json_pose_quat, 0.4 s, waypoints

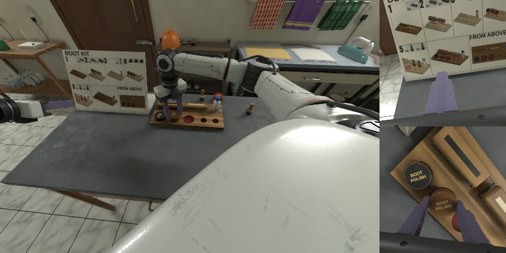R 533 -286 848, 1 0 -100, -10 -100 0, 54. L 769 65 954, 59 -60 -54, -71 -70 0, 0. Base. Head -40 49. Camera 130 -50 1283, 51 -42 -75, -64 -77 0
{"right": {"position": [0.533, -0.286, 0.848], "rotation": [0.001, 0.999, -0.048, 0.003], "gripper": 0.054}, "left": {"position": [0.769, 0.065, 0.954], "rotation": [0.187, 0.809, -0.338, 0.443], "gripper": 0.000}, "base": [0.000, 0.000, 0.000], "head": [-0.698, 0.850]}

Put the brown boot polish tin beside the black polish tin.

{"right": {"position": [0.533, -0.286, 0.841], "rotation": [0.001, 0.999, -0.049, 0.003], "gripper": 0.044}, "head": [-0.697, 0.850]}
